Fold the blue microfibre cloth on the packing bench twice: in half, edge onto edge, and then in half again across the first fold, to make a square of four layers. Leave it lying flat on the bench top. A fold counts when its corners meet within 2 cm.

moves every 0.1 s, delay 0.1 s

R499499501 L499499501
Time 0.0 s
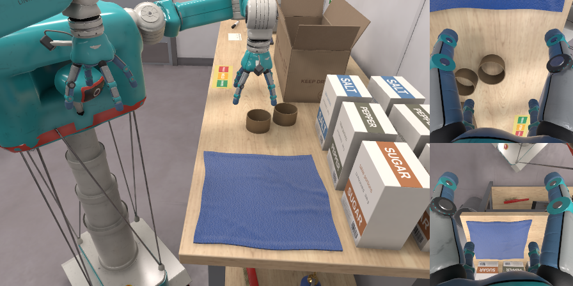C537 R440577392500600500575500566126t500427623i572500623m500572623r428500623e394534337 L527601442500600499425499434126t500573623i573500623m500427623r427500623e521558514

Li502500499r498500499
Li508500496r492500496
L500498500i514500492r486500492
Li519500488r480500488
Li516500490r485500491
Li511500492r489500492
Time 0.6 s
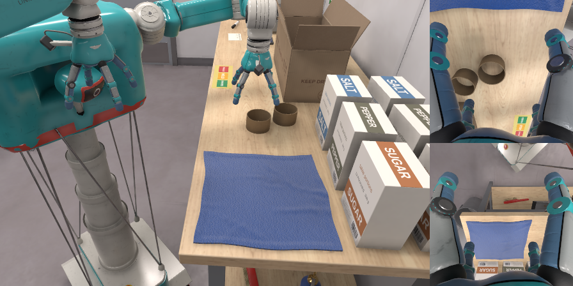C537 R440577392500600500575500566126t500427623i572500623m500572623r428500623e394534337 L527601442500600499425499434126t500573623i588500615m500427623r411500614e521558514

hold
hold
hold
Ri502500499r498500499 Li501500499
Ri509500496r491500496
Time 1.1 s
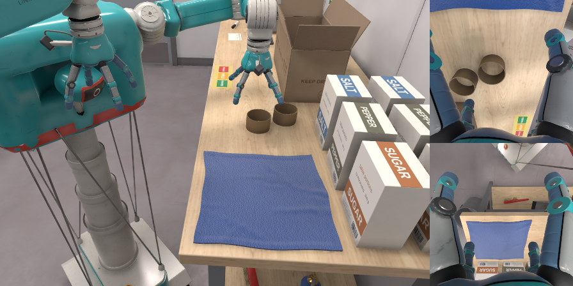C537 R440577392500600500575500566126t500427623i573500623m500572623r427500623e394534337 L527601442500600499425499434126t500573623i596500609m500427623r404500609e521558514

Ri512500494r488500494
Ri519500488r481500488
Ri515500490r485500490
Ri511500492r489500492
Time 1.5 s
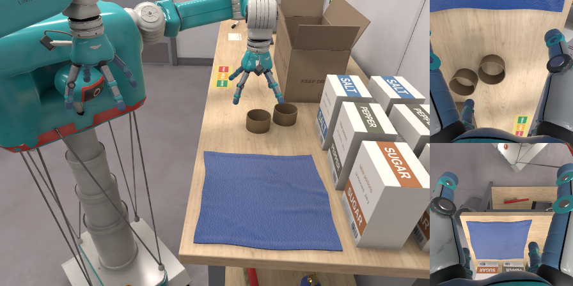C537 R440577392500600500575500566126t500427623i590500614m500572623r410500614e394534337 L527601442500600499425499434126t500573623i596500608m500427623r404500609e521558514

Ri507500495r493500495
hold
Rt500501500m500499500 Lt500499500m500501500
R505503497500496500500t500509500m500491500 L498501500500504500500t500491500m500509500
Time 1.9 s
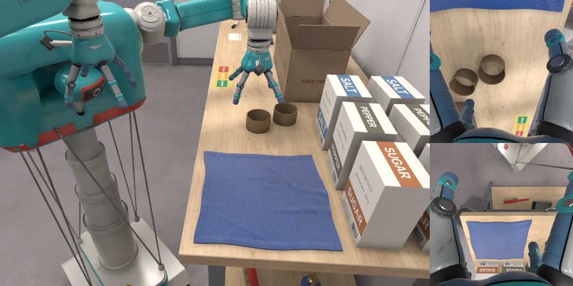C537 R440577392500600500575500566126t500428623i595500609m500572623r405500609e394534337 L527601442500600499425499434126t500572623i596500608m500427623r404500609e521558514

R512511491500489500500t500512500m500488500 L495503498500511500500t500488500m500512500
R517517487500484500500t500511500m500489500 L493505496500516500500t500489500m500511500
R519518486500483500500t500508499m500490499 L493506495500517500500t500492500m500511500
R519518487500483500500t500506500m500489500 L492507495500517500500t500494500m500511500
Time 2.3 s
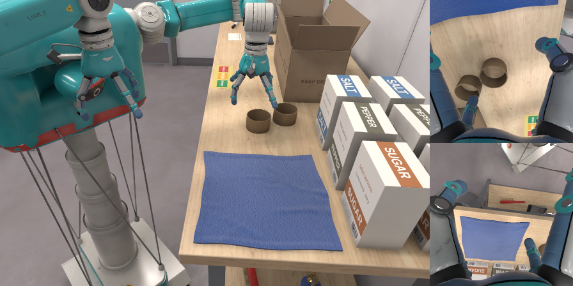C537 R447583387500600500560500580104t500441623i595500610m500559624r405500610e397541336 L525603440500600500413500451105t500559624i596500608m500441623r404500609e521559513

R519518487500483499500t500505500m500489500 L491508495500517500500t500495500m500511500
R520519486500483499500t500506500m500488500 L489509494500517500500t500495500m500511500
R522520484500483500500t500507500m500489500 L488510493500516500500t500494500m500511500
R523522483500483500500t500508500m500489500 L487512491500516500500t500493500m500511500
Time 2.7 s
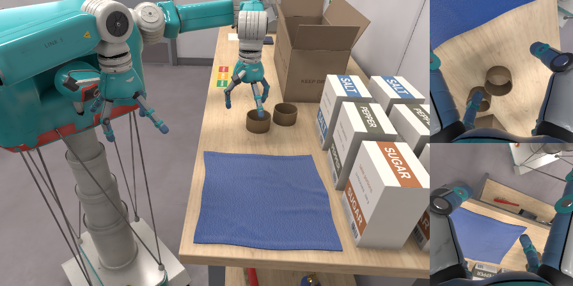C537 R456592380499600500538500593083t500448623i595500610m500545623r405500610e399548337 L521608438500600500403500474085t500552624i596500608m500454624r404500609e523563510

R525524482500483499500t500508500m500488500 L485515490500517500500t500492500m500512500
R528527480500483499500t500508500m500488500 L480519487500516500500t500492500m500512500
R530529479499484499500t500507500m500487500 L475524484500515500500t500492500m500512500
R532530478499487499500t500511500m500494500e514515513 L472527481500512500500t500490500
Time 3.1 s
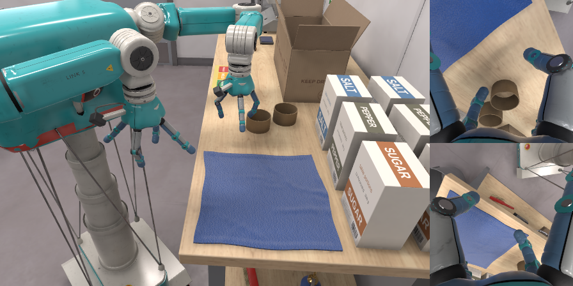C537 R468605372500600500514500599060t500458623i595500610m500532624r405500610e404556340 L512617432500600500400500498062t500543624i596500608m500467624r404500609e525571503

R532531477500491499500t500512500m500494500 L472527481500506500500t500488500m500506500
R530529478500494498500t500512500m500496500 L473526482500502500500t500487500m500505500
R527527480500497497500t500504499i501500499m500493498r499500499 L474524484t500497499m500504499
R525524482499500495500t500513495i499500501m500478491r501500501 L481517489t500490497i498500502m500516494r501500501
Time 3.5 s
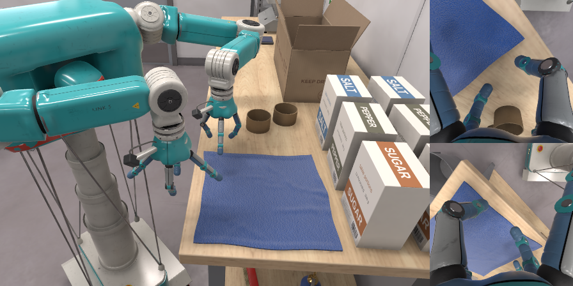C537 R481618362501600501504499600041t500471623i595500610m500526623r405500610e410563347 L501629423500600501400500504042t500530624i596500608m500474623r404500609e525581492

R524523483499501492500t500504499i501500499m500495498r499500499 Lt500495500i500500501m500501500r500500499
R523522483499500489500t500513496i499500500m500486494r501500500 L498500500t500490497i498500502m500511496r501500501
R523522483499500487500t500498502i502500498m500511504r498500498 Lt500500501i501500500m500493502r499500499
R516516488499500490500t500497502i503500497r497500497
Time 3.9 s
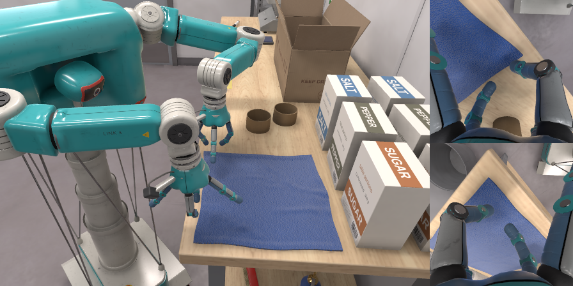C537 R492629354515599499504500600019t500480620i593500612m500513619r407500612e411570350 L499631422500600500400500504026t500522621i594500610m500483621r406500610e525583490

R507506495i502500498r498500498
Ri502500498r498500498
hold
Ri502500498r498500498
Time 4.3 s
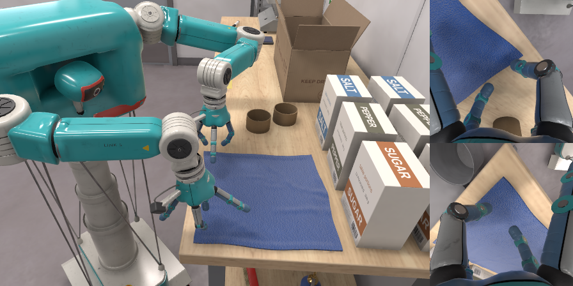C537 R494631353519598499504500600036t500475623i592500612m500525623r408500612e412571351 L499631422500600500400500504037t500525623i596500608m500475623r405500610e525583490

Rr496500496
R499498501i502500498
R499496502i502500498 L500498501
hold
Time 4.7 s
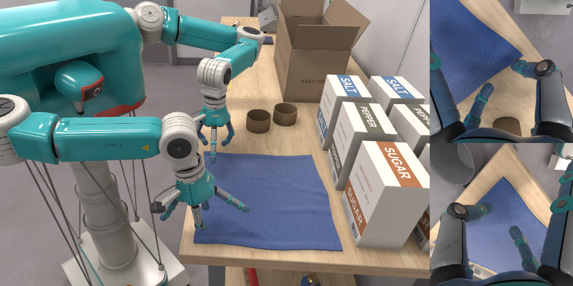C537 R494630353519598499504500600036t500475623i591500613m500525623r408500612e411571351 L499631422500600500400500504037t500525623i596500608m500475623r405500610e525583490

Ri503500497 L499498501
hold
hold
R499502501 L500501501
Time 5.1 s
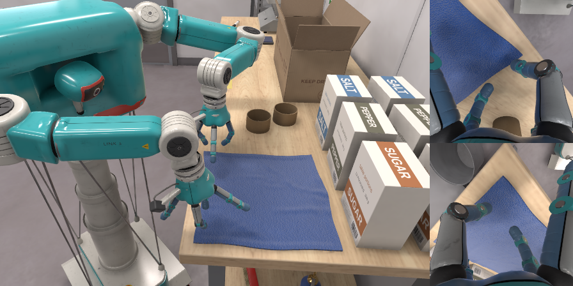C537 R494630353519598499504500600036t500475623i590500614m500525623r408500612e411571351 L499631422500600500400500504037t500525623i596500608m500475623r405500610e525583490

R498514501 L500513501499500500500
R498526501501501501500 L500524501
R499527501 L499525501
R500521501 L499519500
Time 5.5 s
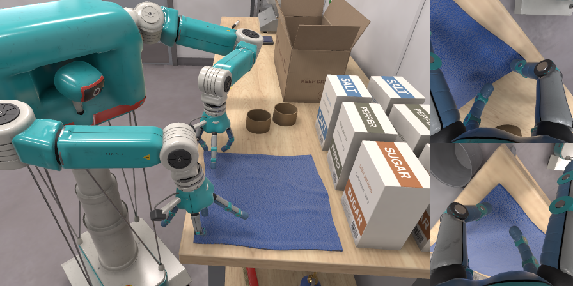C537 R493639353518598500505499600036t500475623i590500614m500525623r408500612e412576353 L499639422500600500400500504037t500525623i596500608m500475623r405500610e524587491

R499512500 L499511500
R500505501 L499505501
L500504501t500498499i499500501m500504499r499500499
R500502500 L500502501t500493498i496500503m500510497r501500501
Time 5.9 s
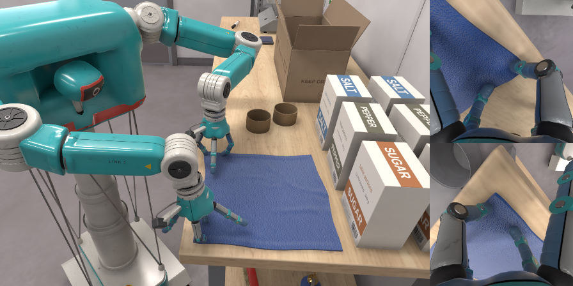C537 R493642353518598499504500600036t500475623i590500614m500525623r408500612e412578354 L499641422500600499400500504036t500524622i596500608m500475622r405500610e523588491

R500502500t500500501m500501501 Lt500488495i495500504m500517493r504500503
L500501501t500488495i495500504m500518492r506500505
Rt500501500i506500495m500496499r496500497 Lt500494498i495500504m500510496r506500505
Rt500506498i504500497m500490497r498500499 Lt500500502i495500504m500500502r505500504
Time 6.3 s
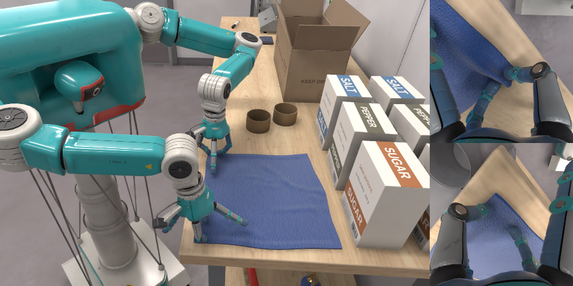C537 R493642353518598499505500600035t500476623i590500613m500525623r407500612e412578354 L499641422500600500400500504007t500512617i591500613m500492615r410500614e523588491

Ri499500500r502500502 Lt500503503i494500504m500495504r504500503
Rt500503499i497500503m500494498r505500504 Lt500503503i494500504m500494504
Rt500499501m500499500 Lt500503503i494500504m500495504r500500499
Ri496500503m500501501r501500501 Li498500501r497500498
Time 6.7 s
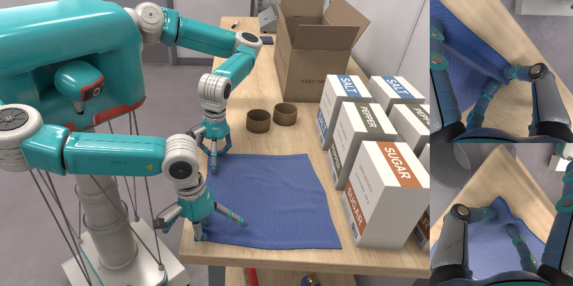C537 R493643353518598499504500600024t500481621i590500614m500518621r410500614e412578354 L499641422500600500400500504013t500514620i584500617m500487620r414500617e523588491

R499501500i499500501m500502501 L499501501i502500499r496500497
Rt500498501i501500499m500502501r498500498 Li505500497r494500495
Ri503500498r498500498 Li506500496m500497502r495500496
R499502500i504500497m500502501r497500498 Lt500503502i505500496r495500496
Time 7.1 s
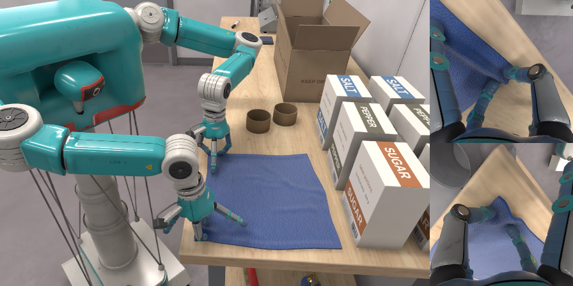C537 R493643353518598499504500600025t500481621i589500614m500519621r410500614e412578354 L499641422500600499400500504013t500513621i587500616m500487621r412500615e523588491

Rt500497502i503500498 Li505500497r495500496
Ri503500497r496500496 Li504500497m500497502r495500496
Rr497500497 L500502501i503500498
Ri502500498r499500499 Lr497500497
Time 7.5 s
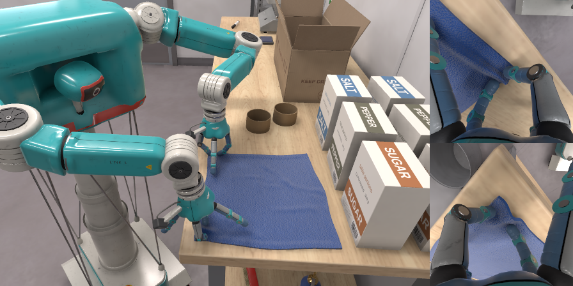C537 R493643353518598499504500600025t500481621i592500612m500519621r407500611e412578354 L499641422500600499400500504013t500513621i592500612m500487621r407500612e523588491

Li501500499
Li501500499m500496502
R499502501t500503499m500493498 Lt500498499m500505498
R500502503t500513494i502500499m500479490r503500503 L501502501t500488493i497500502m500519489r499500499
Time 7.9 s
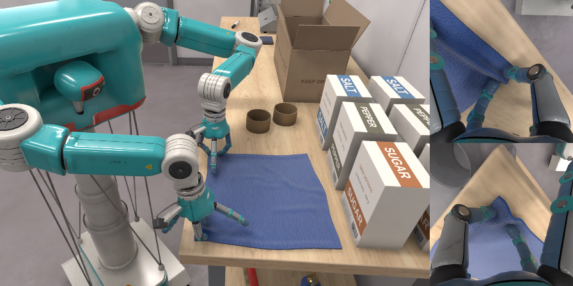C537 R493643353518598499504500600024t500481621i591500613m500519621r407500611e412578354 L499641422500600499400500504013t500513621i593500611m500487621r409500613e523588491

R500502504t500523486i499500500m500467477r505500504 L502502501t500479485i495500504m500530476r501500500
R499501504t500523484i497500502m500467473r505500504 L503501501t500478484i495500504m500529474r502500502
R499499504t500518488i495500504m500475480r505500504 L502500501i495500504r503500502
R499500504i494500504r506500504 L502500501i494500504m500527476r502500501
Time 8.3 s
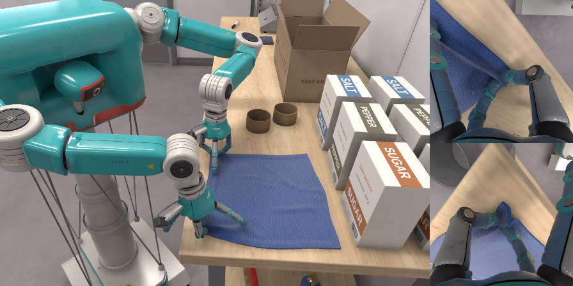C537 R493643355518598500505500600001t500491617i589500614m500506616r411500615e412579355 L500641422500600499400500504001t500508618i589500615m500493618r412500616e523588491

R500501505 L503501501i494500504r502500501
R500501505t500519486i496500503m500474478 L503502501i494500504m500528475r504500503
R500502505t500521485i495500503m500473477r504500502 L503501501t500480485i494500503r506500503
R500502505m500473477r504500502 L503501501i496500502r504500503
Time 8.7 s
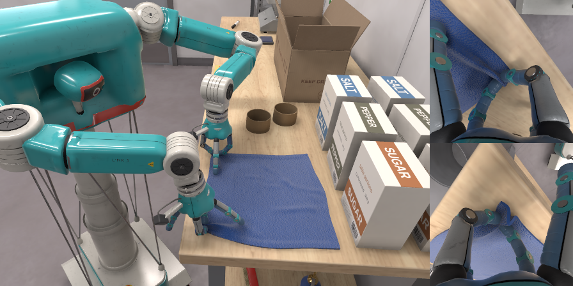C537 R493643356518598499505500600000t500491619i584500618m500505617r417500618e413579355 L501641422500600499400500504001t500508618i583500619m500493618r416500618e523588492

R500502506t500522485i499500501r504500502 L503502501r501500501
R500502507t500522484i499500501m500472475r504500502 L503502501i495500502r502500501
Rt500523483i499500500r504500502 Lm500529475r499500499
Ri502500499m500471474 L502502501i495500502r498500499
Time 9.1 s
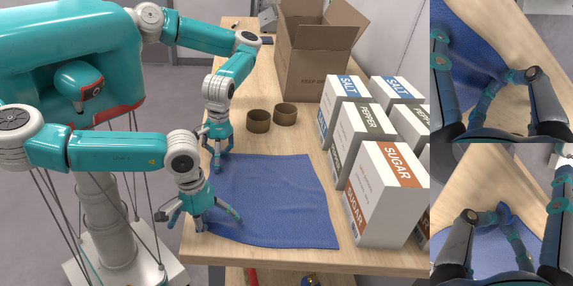C537 R494643357518598499505500600000t500492620i582500620m500505618r422500621e413578355 L502641422500600499400500504001t500507619i580500620m500493618r419500620e523587492

R500503503r503500501 Lr500500499
Rm500470473 Lt500479484i496500502m500529474
Lr501500500
R500503503 Lr504500502
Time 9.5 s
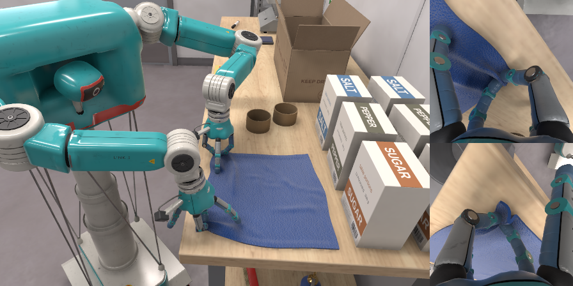C537 R494643358518598499505500600000t500492620i584500618m500506619r425500622e413578355 L502641422500600499400500504001t500508619i579500620m500493618r420500619e523587492

R500498503501499501500 L501498501r505500503
R500488503 L501489500r505500502
R500479502500499501500t500523482m500470472 L500480500
R500473500 L499475500501501499500t500479483m500530473
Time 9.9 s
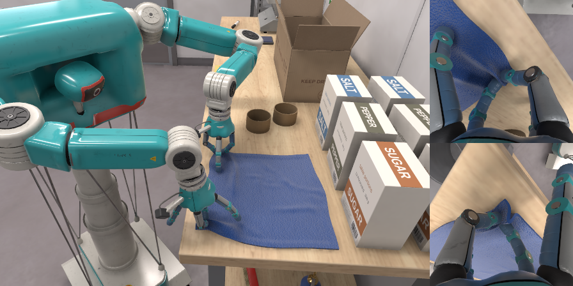C537 R494639358517599500504500600000t500492620i584500618m500505619r425500622e413576354 L502637422500600500400500504001t500507619i576500621m500493619r425500622e524585492

R499478501 L499479500
R500488501 L500489500
hold
Lt500478483m500530472
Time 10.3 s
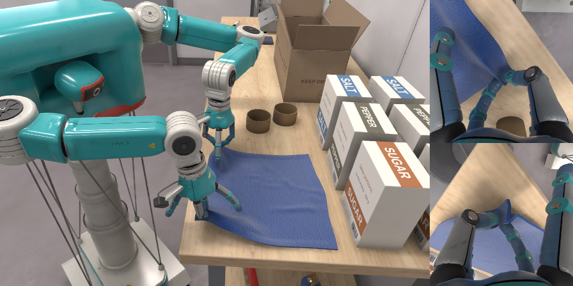C537 R494633358517599500504500600000t500492620i584500618m500505619r425500622e413573354 L502632422501600500400501505001t500508619i576500622m500493619r425500622e525583491

hold
R499489500 L498489501
R500469499499501500500 L495469500
R501453498498502500500 L492454500500501501500
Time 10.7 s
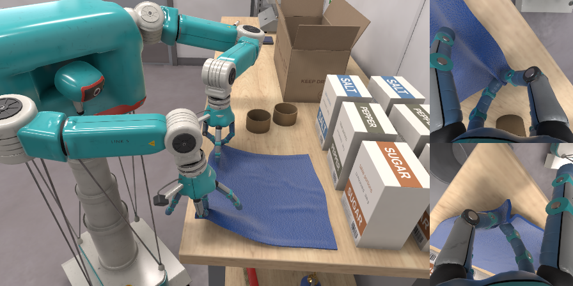C537 R494628358517599499504500600000t500492620i584500618m500505619r425500622e413570353 L502626422500600501400500505001t500507620i576500622m500493619r425500622e525580490

R500448499499502500500 L490449501e505472493
R498449500499502501500 L488449501e505466493
R494450501499501502500 L487450501500500500500e503462493
R489449501500500504500 L485450501
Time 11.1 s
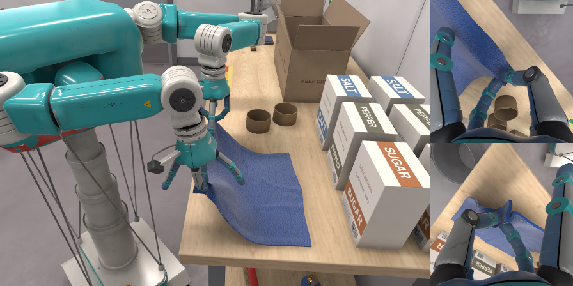C537 R494606357516599497507502600000t500492620i584500618m500505619r425500622e413558353 L497605422500600500400500506001t500507620i576500622m500493619r425500622e527566487

R483453502501499506500 L482453502e498463490
R478454502501500507500 L481454501e497460491
R475455502501500507500 L480455501e495462491
R474458502501500506500e490475493 L479458501e494466491
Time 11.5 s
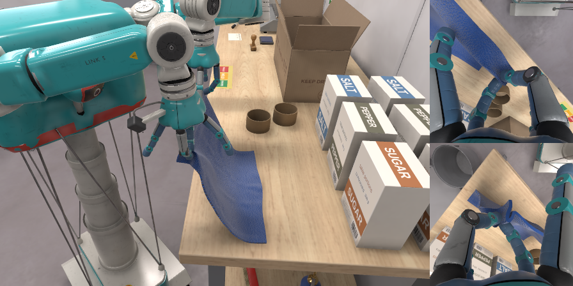C537 R485586358506600499507501600000t500492620i584500618m500505619r425500622e411548351 L489585422500600500400500506001t500507620i576500622m500493619r425500622e526549482

R474461503501500505500 L479460502e494472490
R472464503501500504500 L478464502e493474489
R469469503501500503500e479478483 L476469502e490472491
R468480502e475478481 L475480502e493478491
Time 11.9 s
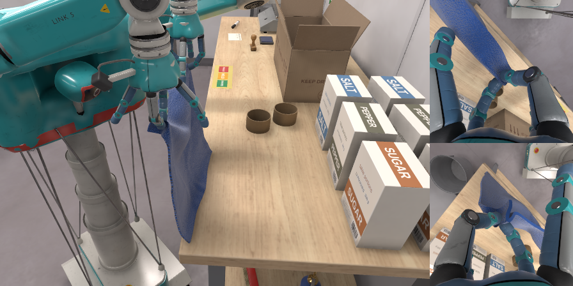C537 R473571359501600500507500600000t500492620i584500618m500505619r425500622e404538346 L479570423500600500400500506001t500507620i576500622m500493619r425500622e522537478

R470496503e476489479 L478496502
R477510503e481501480 L484510502
R485519501 L490519501
R493523501 L497523501
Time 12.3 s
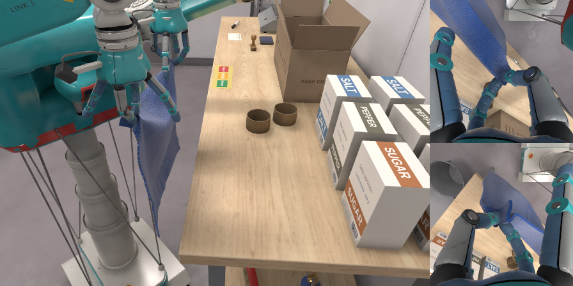C537 R463574359500600500507500600000t500492620i584500618m500505619r425500622e396536337 L472573424500600501400500506001t500507620i576500622m500493619r425500622e522535474

R502524500500500501500 L504524501
R513522500 L512522500
R522518500500500499500 L520518500
R528512499500500497500 L525513499
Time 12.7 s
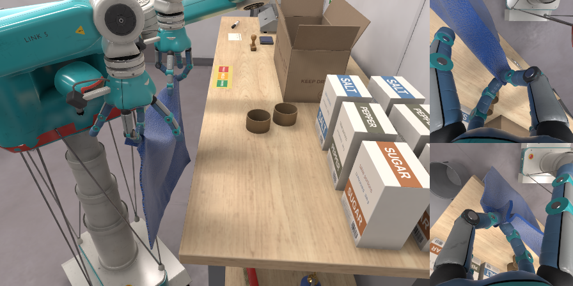C537 R468584359500600500507500600000t500492620i584500618m500505619r425500622e399542338 L477583423500600501400500506001t500507620i576500622m500493619r425500622e524542477

R533506499499500495500 L528507499
R537502499498500493500 L530502499
R538500498498500491500 L532501499
R538501498498500489500 L533501499
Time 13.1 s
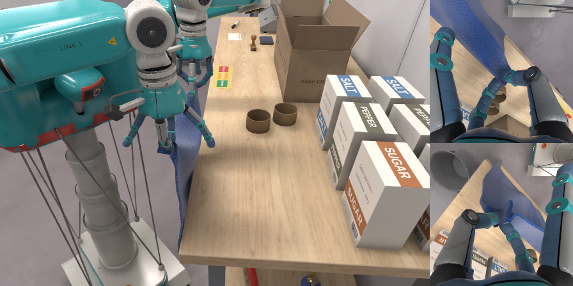C537 R483586358509600498507501600000t500492620i584500618m500505619r425500622e408544348 L490585423500600501400500506001t500507620i576500622m500493619r425500622e525545485

R538502498498500487500 L534502498
R536503498498500486500 L534503498e500502513
R533503499498500484500 L533504499
R530504499497500482500 L532504499
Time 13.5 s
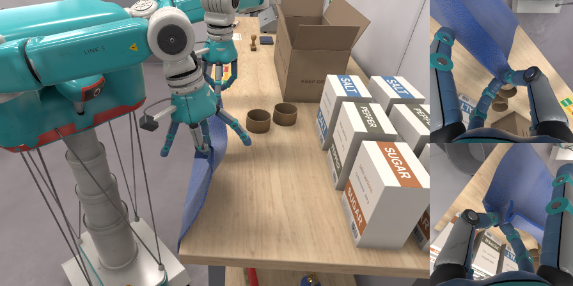C537 R500588357529596496507502600000t500492620i584500618m500505619r425500622e413547354 L505587422499600500400499506001t500507620i576500622m500493619r425500622e525547490

R529505498497500482500 L531505499
R528507498498500482500 L530507499
R528510499499500483500 L529510499
R527515499499500484500 L528514499
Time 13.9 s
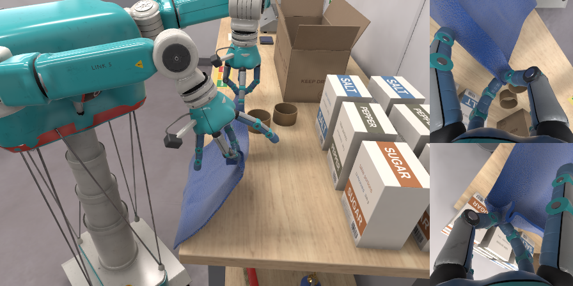C537 R513592356553585493507504600000t500492620i584500618m500505619r425500622e413553353 L519591421499600500400499506001t500507620i576500622m500493619r425500622e525549492

R524519499499500485500 L526519499
R520522499499500486500 L523522499
R516525499499500487500 L520524499
R513527499499500488500 L517526500
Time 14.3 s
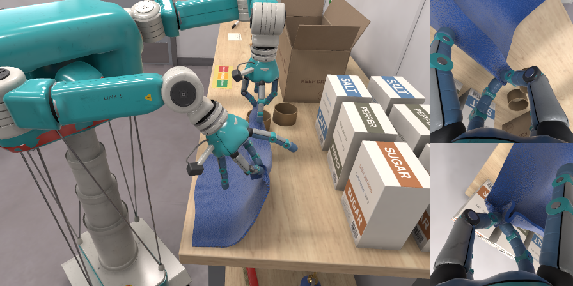C537 R523601355569572492508503600000t500492620i584500618m500505619r425500622e414562353 L529600420499600500400499506001t500507620i576500622m500493619r425500622e526554492

R511529500499500489500 L514529500
R507524501499500492500 L510524500
R502512501
L500501501
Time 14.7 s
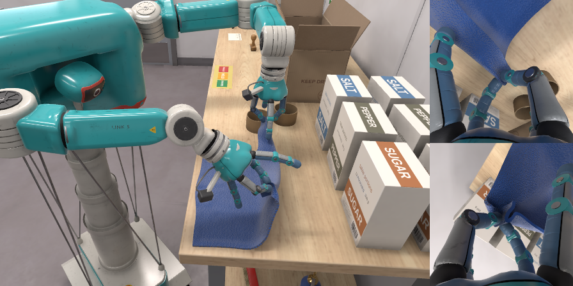C537 R526611355577564492508504600000t500492620i584500618m500506619r425500622e413570354 L534610420499600500400499506001t500507620i576500622m500493619r425500622e527558492

hold
hold
hold
hold
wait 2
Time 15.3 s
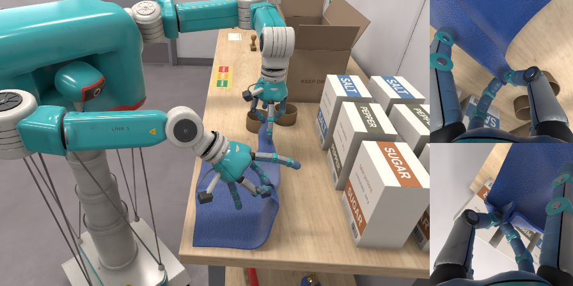C537 R526611355577564492508504600000t500492620i584500618m500506619r425500622e413570354 L534610420499600500400499506001t500507620i576500622m500493619r425500622e526558492

hold
R491499499500501506500e498492497 L496499500
R482500499500501513500 L491500499500501499500
R477501499500501515500 L488503498
R477504501501500516500 L486505499
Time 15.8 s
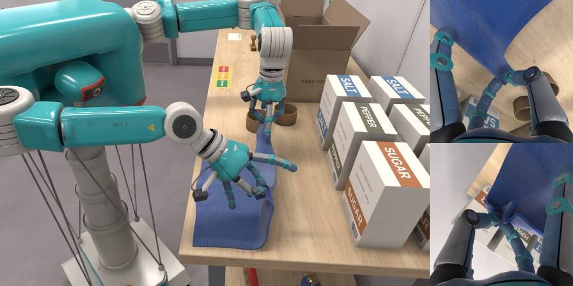C537 R521612355568572491509505600000t500492620i584500618m500505619r425500622e413566352 L532611419500600500400500507001t500507620i576500622m500493619r425500622e527559492

R477507500501500516500 L483508500
R478510501501500516500 L480511500499500500500
R479514501501500514500 L475515500
R481518502501500512500 L472518501
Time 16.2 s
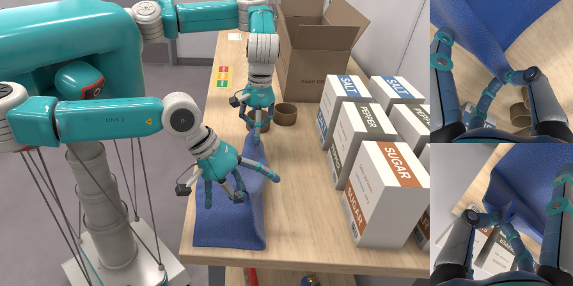C537 R511616354550586491508505600000t500492620i584500618m500505619r425500622e413565352 L524616419501600500400501507001t500507620i576500622m500493619r425500622e527561492

R483521501501500510500 L472520502
R485521501502500509500 L473521502
R483519501502500511500 L474519503
R479515502502500513500 L475515503e500507494
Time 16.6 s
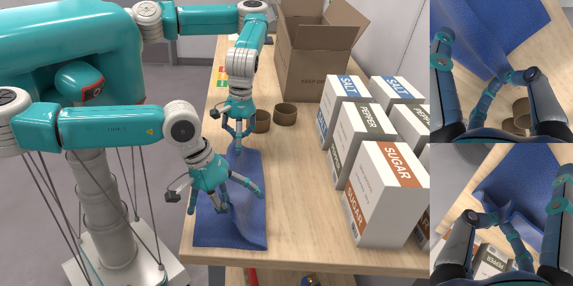C537 R504626355536593494507504600000t500492620i584500618m500505619r425500622e413569352 L513625419501600500400501507001t500507620i576500622m500493619r425500622e527565490

R478511503502500513500 L476511503e500506494
R480507502501500511500 L479507502e500505494
R487503502501500506500 L487504502
R495500501 L495500501
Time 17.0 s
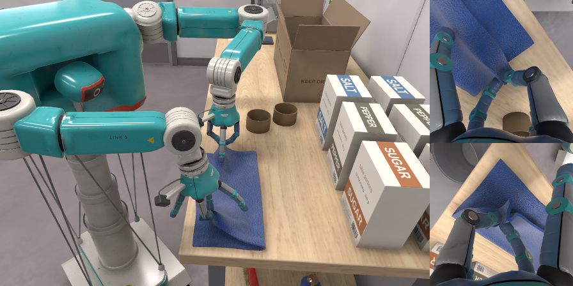C537 R495631356520598496507503600000t500492620i584500618m500505619r425500622e413570352 L503630420501600500400501507001t500507619i576500622m500493619r425500622e527567488

hold
hold
hold
Rt500522483i501500499m500471474r499500500 Lt500479484i501500500m500529474
Rt500511491i504500497m500483486r493500497 Lt500490492i507500497m500518486r493500497
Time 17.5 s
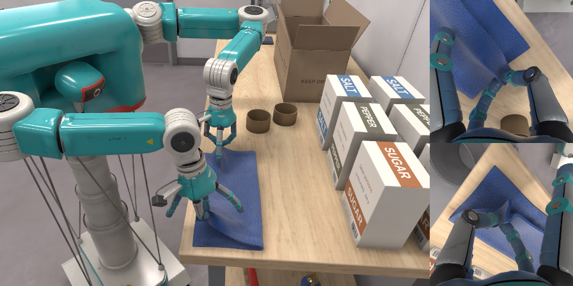C537 R495631355519598496507503600000t500492620i584500618m500505619r424500622e412570352 L503630420501600500400501507001t500507620i576500622m500493619r425500622e527567488

Rt500494500i510500492m500505500r488500494 Lt500507501i512500494m500496500r484500491
Rt500484503i510500492m500519504r483500489 Lt500517504i516500490m500483504r485500491
Rt500482504m500522505r486500490 Lt500518504i514500490m500480504r489500492
Rr490500492 Lt500514503m500483504r491500493
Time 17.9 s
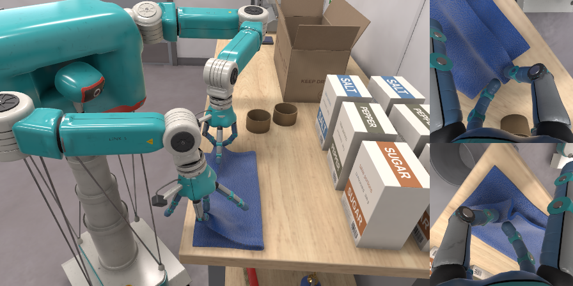C537 R495631355519598496507503600025t500479622i589500615m500518622r409500613e412570352 L503630420500600500400501507026t500521623i591500613m500482622r410500613e527567488

Rt500495501m500508502 Lt500505500m500492501
Rm500502500 Li503500497m500498501
R499498500t500501500 L500497500t500499500
R499494500500501500500m500499500 L500492499500498500500m500501500
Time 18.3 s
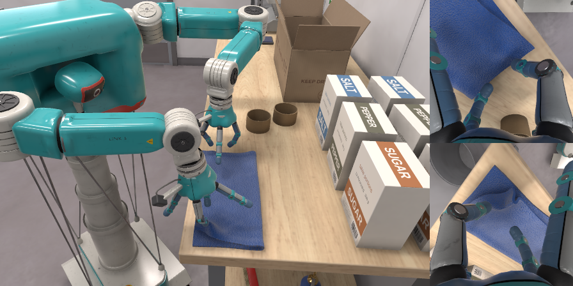C537 R495631355519598496507503600038t500474623i589500614m500526623r404500609e412570352 L503630420500600500400500507039t500526623i595500610m500474624r403500608e527567488

R499492499500503500500 L503489494500493500500
R497495495501508501500 L510491483500481500500i502500498
R496499492502511501500 L517495473500471500500
R496502490502513501500 L520497467500466500500
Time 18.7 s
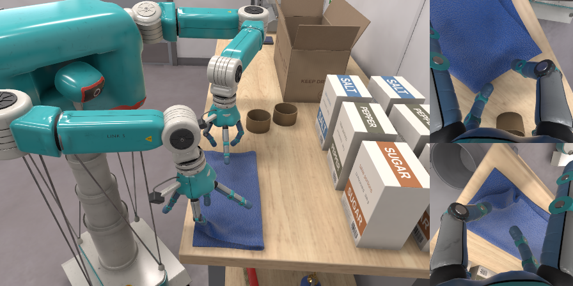C537 R494629353518598496517501598037t500474623i589500614m500525623r404500609e412569351 L508627413500600500402500480037t500526623i594500611m500475623r403500608e527567483

R496502492501511501500 L520497466500466499500
R497500497501506501500 L520497466500466499500
L520498465500466499500
L521498462499466499500
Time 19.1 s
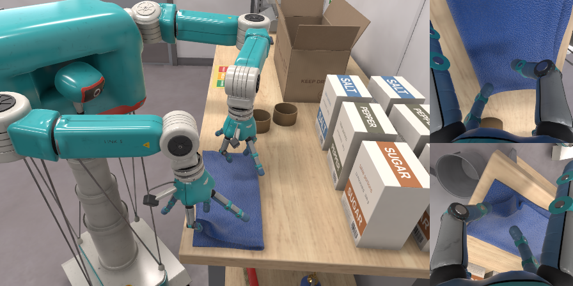C537 R493630351516599495527500596037t500474623i589500614m500525623r404500609e412570351 L517626398500600501424500434037t500526623i594500611m500475623r403500608e526570470

L521498459499466499500i502500498
L522497456499467499500
L521498453499471499500
L516499452498481500500
